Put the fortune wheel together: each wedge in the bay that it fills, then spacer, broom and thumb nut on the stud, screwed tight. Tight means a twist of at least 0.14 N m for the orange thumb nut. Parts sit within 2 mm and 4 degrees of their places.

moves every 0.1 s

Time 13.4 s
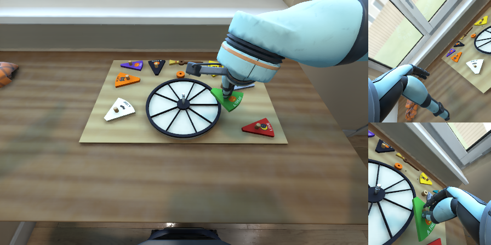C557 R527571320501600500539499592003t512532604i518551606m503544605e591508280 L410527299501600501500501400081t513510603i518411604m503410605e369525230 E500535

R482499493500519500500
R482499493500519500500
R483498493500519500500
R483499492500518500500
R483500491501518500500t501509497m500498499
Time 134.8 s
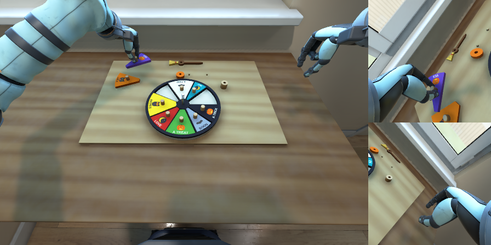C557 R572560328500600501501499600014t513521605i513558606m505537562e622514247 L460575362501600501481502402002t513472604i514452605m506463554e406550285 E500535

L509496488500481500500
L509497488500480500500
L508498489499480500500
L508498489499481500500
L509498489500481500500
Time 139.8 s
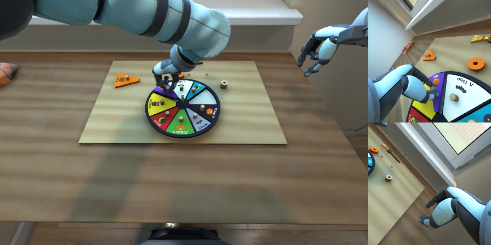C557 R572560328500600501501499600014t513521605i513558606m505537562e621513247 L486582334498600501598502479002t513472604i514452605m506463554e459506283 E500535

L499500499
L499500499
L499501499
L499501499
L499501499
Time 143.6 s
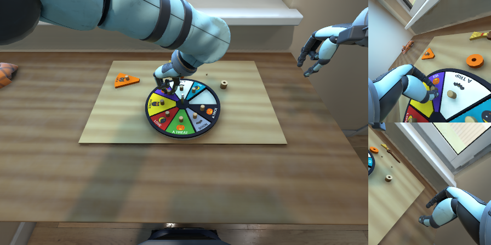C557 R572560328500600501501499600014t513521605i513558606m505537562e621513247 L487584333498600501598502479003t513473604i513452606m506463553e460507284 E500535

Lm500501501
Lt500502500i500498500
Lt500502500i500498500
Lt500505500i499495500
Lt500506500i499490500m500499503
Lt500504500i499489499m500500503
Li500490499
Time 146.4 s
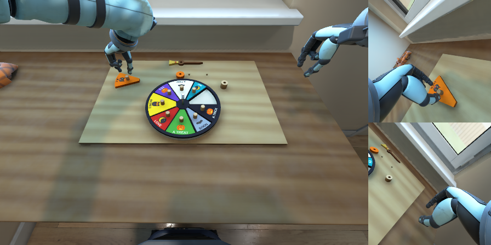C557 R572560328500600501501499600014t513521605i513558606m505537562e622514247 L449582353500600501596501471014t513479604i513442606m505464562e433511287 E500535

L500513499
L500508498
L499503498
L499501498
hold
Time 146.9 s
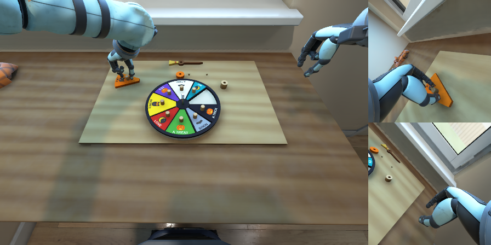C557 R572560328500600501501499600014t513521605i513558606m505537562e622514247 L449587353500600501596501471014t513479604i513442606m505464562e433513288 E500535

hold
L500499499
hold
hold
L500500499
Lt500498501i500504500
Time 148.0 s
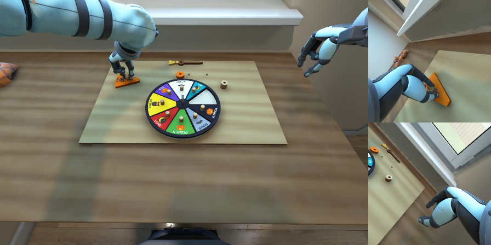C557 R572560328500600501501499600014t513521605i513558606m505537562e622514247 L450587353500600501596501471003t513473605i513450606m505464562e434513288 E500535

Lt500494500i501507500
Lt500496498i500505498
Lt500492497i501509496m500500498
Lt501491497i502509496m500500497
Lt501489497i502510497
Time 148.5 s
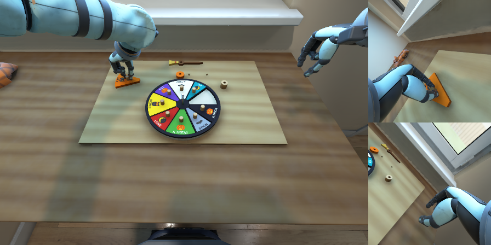C557 R574558328500600501502499600014t513521605i513558606m505537562e622512247 L452586355500600501595501469001t513472605i514452605m505463560e435512290 E500535

Lm500500497
Lt501490497m500500497
hold
hold
L499495499500501500500m500500497
L499491499500502500500
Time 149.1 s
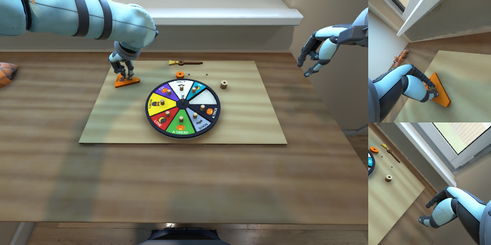C557 R572560328500600501501499600014t513521605i513558606m505537562e622514247 L450587354499600501595501470001t513471605i514452606m505463557e434513288 E500535

L499487499500504500500
L500485499500507500500m500500498
L502486499500510500500
L504488498500513500500
L507489498500516500500m500499499
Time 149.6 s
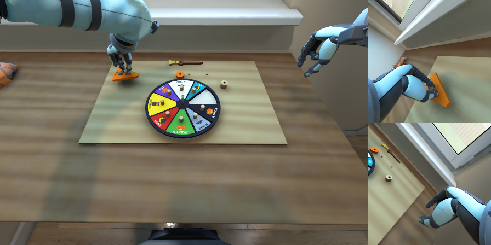C557 R572560328500600501501499600014t513521605i513558606m505537562e622514247 L451581354499600501590501455001t513471605i514452606m505463554e430509286 E500535

L510489498500518500500
L512490498500519500500
L514492499500519499500e495498498
L515494498500519499500
L516494497500519500500
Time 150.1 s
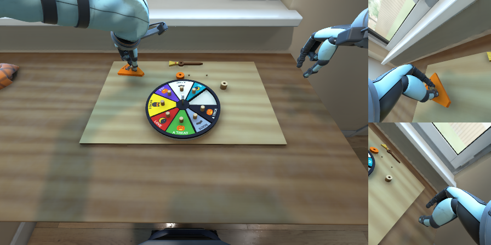C557 R572560329500600501501499600014t513521605i513558606m505537562e622513247 L458577354500600501568501427001t513471605i514452606m505462553e426507284 E500535

L517495497500519500500t502492498i501509497
L518495496500519499500t502495499i500506498m500500501
L518495496500519499500m500501502
L518495497501518499500i500505498m500501503
L518496497501518499500
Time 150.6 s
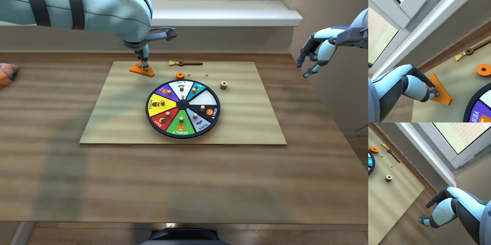C557 R572561329500600501501499600014t513521605i513558606m505537562e622514247 L469575353500600502538501407002t514472605i513452606m505463555e422508284 E500535

L518496496500519500500
L517496496500519500500
L517496495500519499500
L516497494500519499500t500494498i501506498m500500501
L516497495500519500500t499493498i501507498
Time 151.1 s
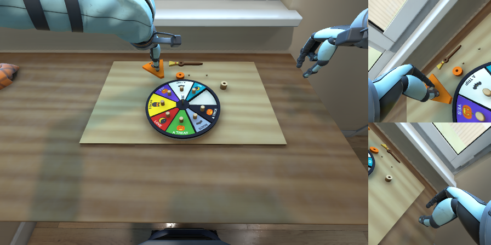C557 R572561329500600501501499600014t513521605i513558606m505537562e622514247 L479574351501600501502501400002t514472605i513452606m505463556e420511284 E500535

L515498495500519500500t499492498i501508498
L514499495500519499500t499495498i501506498
L513499493500519499500t500494498
L513499492500519499500i501507498
L515498491500519499500i501506498m500500499
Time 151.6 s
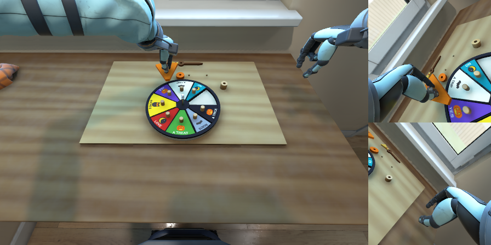C557 R572561329500600501501499600014t513521605i513558606m505537562e622514247 L487574348501600501466502406001t513471605i513452606m505463557e418515285 E500535

L517499489500518500500t501494499i501505499e503507504
L517499489500518500500m501500500
L516499489500519499500m500500501
L516498489500519499500
L516499489500519500500
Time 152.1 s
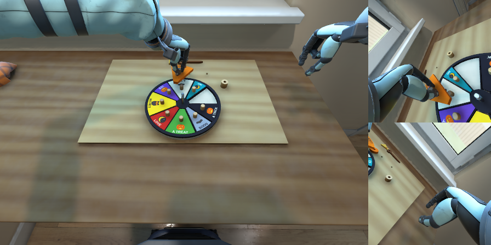C558 R574557328500600501502499600014t513521605i513558606m505537562e622511246 L499571344501600501434502425001t513471605i514452606m505463557e419516289 E500535

L515499489500519500500
L515501488500519500500
L514501488500519499500
L514500488500519499500
L513501487500519500500
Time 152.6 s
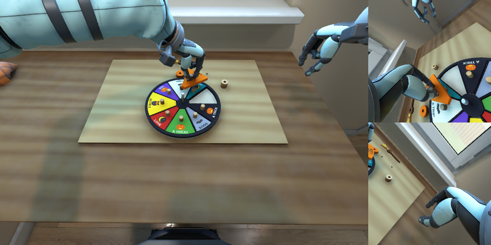C557 R574558328500600501502499600014t513521605i513558606m505537562e622512246 L508572338502600500411502454001t513471605i514452606m505463557e422523292 E500535

L512501487500518500500
L511501488500516500500
L508501489500514500500e509509503
L506502490499513500500
L503503491499511499500
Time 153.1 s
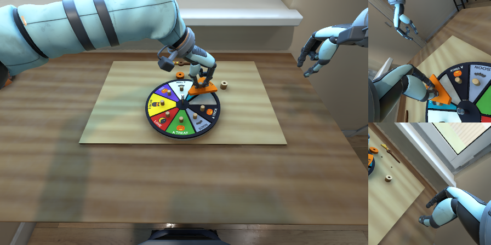C557 R572560328500600501501499600014t513521605i513558606m505537562e621513247 L512576331501600500402501481001t513471605i514452606m505463557e425531292 E500535

L501508493500507499500
L500511495500504500500
L499509496500503500500
L499506496
L500503497
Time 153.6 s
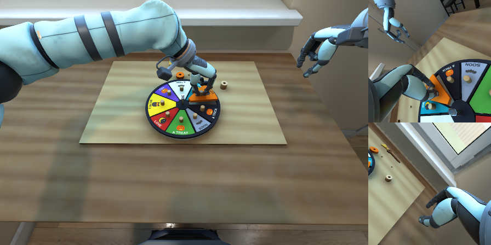C557 R572560328500600501501499600014t513521605i513558606m505537562e621514247 L512581329502600499401502489001t513471605i514452606m505463557e425536292 E500535

hold
L499499499
hold
hold
L499498498500502500500
L499498498500509500500
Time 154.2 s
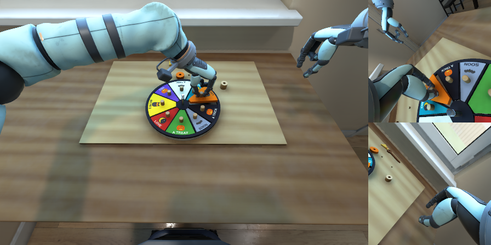C557 R572560328500600501501499600014t513521605i513558606m505537562e621514247 L513582329502600499400502492001t513471605i514452606m505463557e425536293 E500535

L500498498501514500500
L500499498500510500500
L500499498
L499500498
L499501498
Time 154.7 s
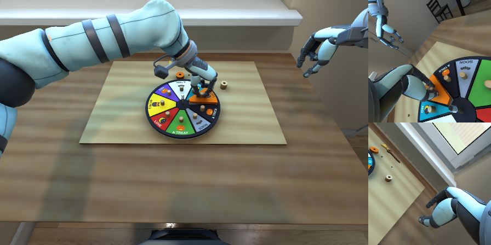C557 R572560328500600501501499600014t513521605i513558606m505537562e621514247 L513582328502600499400502504001t513471605i514452606m505463557e427539293 E500535

L499501499
L500501499t500496499i501507498
L500501499
hold
L499500499
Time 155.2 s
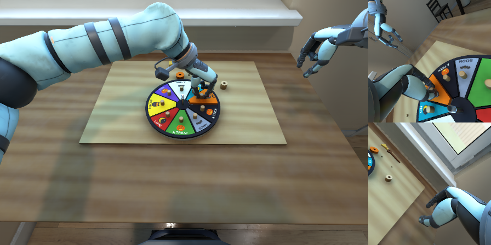C557 R572560328500600501501499600014t513521605i513558606m505537562e621514247 L513583328502600499400502504001t513472605i514452606m505463557e427539293 E500535

L499501499
L499501499
L499500499
L499500499
L499500499
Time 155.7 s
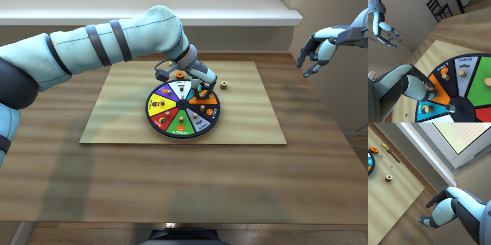C557 R572560328500600501501499600014t513521605i513558606m505537562e621514247 L513585329502600499400502504001t513472605i514453606m505463557e427540293 E500535

L499500499t501494498i501505498
L498500499
hold
L499500499
hold
L499498499t501493498i501507498m500500499
hold
Lm500500498
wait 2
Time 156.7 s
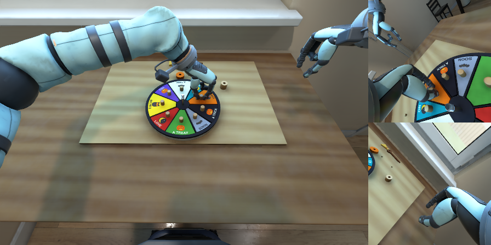C557 R572560328500600501501499600014t513521605i513558606m505537562e621514247 L513585329502600499400502504001t514471605i514453606m505463555e427540293 E500535

hold
L499499498t500495498i500505498
Lt500499500i500502500
Lt500501500i500499500
Lt500502500i500498500
Lt500502500i500497500
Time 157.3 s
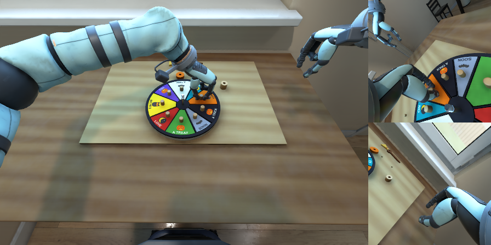C557 R572560329500600501501499600014t513521605i513558606m505537562e621514247 L513585329502600499400502504003t514473605i514452606m505463555e427540293 E500535

Lt500503500i500497500
Lt500506500i500491500m500500502
Lt500507500i499488499m500499503
Lt499504500i498488499m500500503
Li498491499m500500505
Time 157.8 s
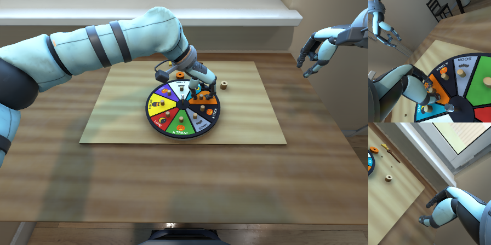C557 R572560329500600501501499600014t513521605i513558606m505537562e621514247 L513585329502600499400502504015t513479605i513440605m505463558e427540293 E500535

Li499499500
Li500503501
hold
Li500503500m500500501
hold
L499498499i500502500
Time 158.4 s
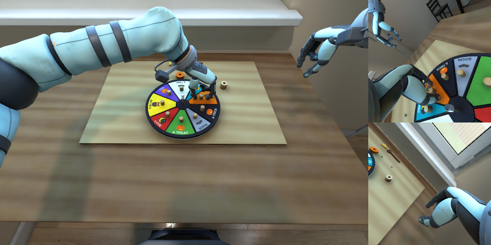C557 R572560329500600501501499600014t513521605i513558606m505537562e621514247 L513585329502600499400502504014t513479605i513442605m505463562e427540293 E500535

L499493499i500501500
L500488500
L501484501501499500500
L504483503501497500500t500502500i500498500
L512486511500493500500
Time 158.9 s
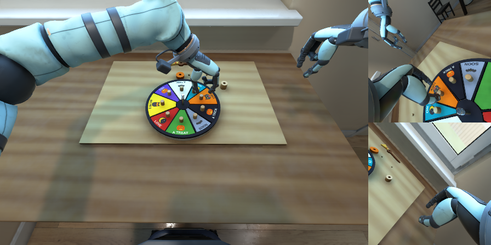C557 R572560328500600501501499600014t513521605i513558606m505537562e622514247 L515578330501600499400501500015t512480605i513441605m505463562e429537293 E500535

L520491519500489500500t500503500i500497500
L524495522500486500500t500503500i500497500
L524498521501486500500
L523501520501486500500t500503500i500497500
L521505518501486500500
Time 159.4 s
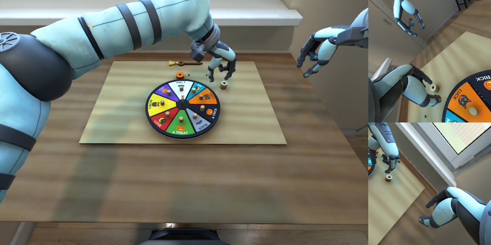C557 R572560328500600501501499600014t513521605i513558606m505537562e621514247 L527578342501600499403500476021t512484605i513437605m505463562e445535294 E500535

L518509516502488500500
L515512514502491499500
L508514508501495499500
L502514502
L499511498
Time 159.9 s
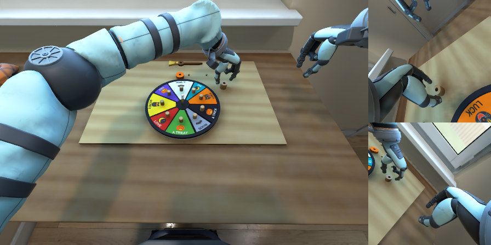C557 R572560328500600501501499600014t513521605i513558606m505537562e621514247 L533585348501600500406501465022t512485605i513436605m505463562e455539293 E500535

L499507498
L499505498
L499503498
L498501498
hold
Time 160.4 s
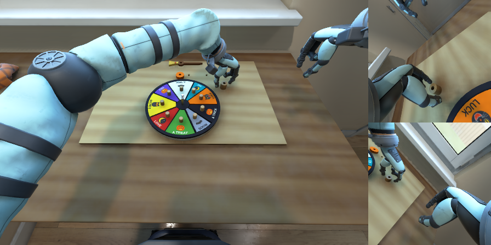C557 R572560328500600501501499600014t513521605i513558606m505537562e621514247 L533588348501600500406501465022t512485605i513436605m505463562e454541293 E500535

L499498498
L500498498
hold
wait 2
L499498498
L500498497t500495500i500503500
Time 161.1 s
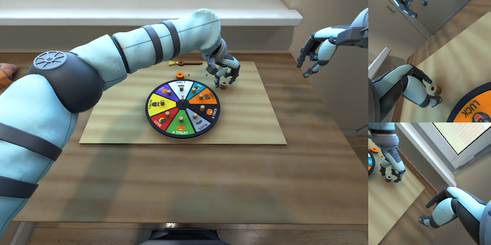C557 R572560328500600501501499600014t513521605i513558606m505537562e621514247 L533588347501600500406501465022t512485605i513436605m505463562e454541293 E500535

Lt500493500i500505500
Li500505500
Lt500494500i500505500
Lt500495500i500506500
Lt500495500
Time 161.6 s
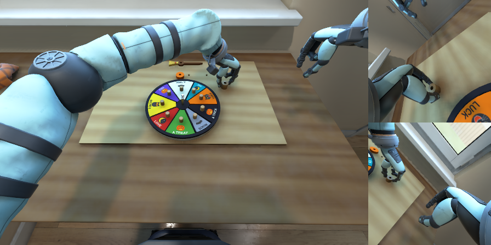C557 R572560328500600501501499600014t513521605i513558606m505537562e621514247 L533588347501600500406501465010t512476605i513444606m505463562e454541293 E500535

Lt500495500i500506500
Lt500497499i500504499
Lt501493498i501507498m500500498
Lt501489496i502511496m500500497
hold
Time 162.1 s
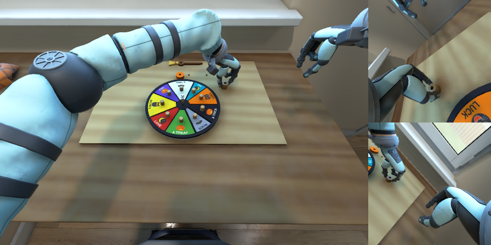C557 R572560328500600501501499600014t513521605i513558606m505537562e621514247 L533588347501600500406501465008t512475605i513446605m505463560e454541293 E500535

Lt501488496i501511497m500500497
Li501511497m500500497
hold
hold
L498494498m500500497e503496499
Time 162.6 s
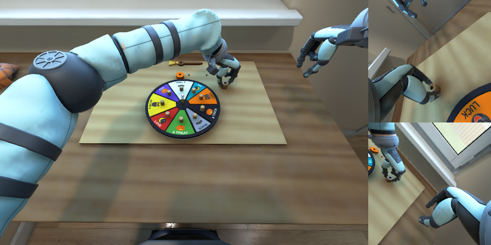C557 R572560328500600501501499600014t513521605i513558606m505537562e621514247 L533588347501600500406501465007t512474604i513446605m505463557e454541293 E500535

L498489498
L497484497
L496481496500501500500m500500498
L490480493500504500500
L482480489500507500500
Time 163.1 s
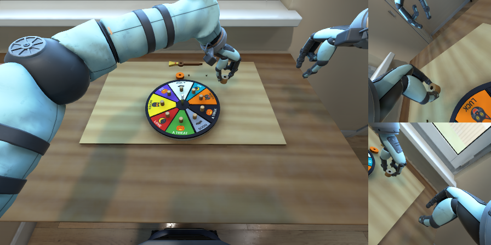C557 R572560329500600501501499600014t513521605i513558606m505537562e621513248 L530579346501600500405501469007t512474604i513446605m506463553e451535294 E500535

L478482485500508500500
L477485483500509500500
L476487483499510500500
L474489484499510500500
L473491484499509500500
